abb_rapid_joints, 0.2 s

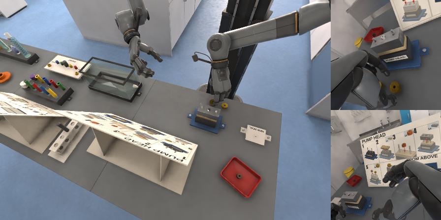R joints 34 67 -94 97 50 26 69, 434 -156 971, -17 82 -55, 98 19 -1, 62, tips 17 7 124, 27 86 124, 6 86 124, -13 40 66. L joints 8 21 -78 81 -18 -84 129, 341 82 826, -1 0 -100, -70 -71 0, 26, tips 17 -17 124, 26 -75 125, 6 -44 75, -13 -40 66. Torso joints 910. Base. Camera 783 196 1420, -39 -37 -85, -58 81 -8
T_ROB_R: MoveAbsJ [33.5,66.8,-94.2,97.3,50.2,25.6,68.7], vmax, fine, tool0;
T_ROB_R: g_MoveTo 61.9;
T_ROB_R: Set_thumb [16.9,7.4,123.5];
T_ROB_R: Set_index [27.1,85.9,124.5];
T_ROB_R: Set_middle [5.6,85.8,124.4];
T_ROB_R: Set_ring [-13.1,40.2,66.4];
T_ROB_L: MoveAbsJ [8.2,20.7,-78.2,80.7,-17.7,-84.3,129.3], vmax, fine, tool0;
T_ROB_L: g_MoveTo 25.6;
T_ROB_L: Set_thumb [16.6,-17.3,123.6];
T_ROB_L: Set_index [26.1,-75.2,124.9];
T_ROB_L: Set_middle [5.6,-43.6,75.4];
T_ROB_L: Set_ring [-13.1,-40.2,66.4];
Set_torso [910.1];
Set_base [0.0,0.0,0.0];

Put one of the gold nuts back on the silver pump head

T_ROB_R: g_MoveTo 62.1;
T_ROB_R: Set_thumb [16.8,7.6,123.6];
T_ROB_R: Set_index [27.0,86.2,124.2];
T_ROB_R: Set_middle [5.6,85.9,124.4];
T_ROB_R: Set_ring [-13.1,40.2,66.5];
T_ROB_L: MoveAbsJ [8.5,19.0,-78.7,76.5,-17.8,-82.0,130.5], vmax, fine, tool0;
T_ROB_L: Set_thumb [16.7,-17.3,123.6];
T_ROB_L: Set_index [26.0,-75.6,125.0];
T_ROB_L: Set_middle [5.6,-43.6,75.7];
T_ROB_L: Set_ring [-13.1,-40.2,66.3];
Set_base [-0.1,0.2,0.0];
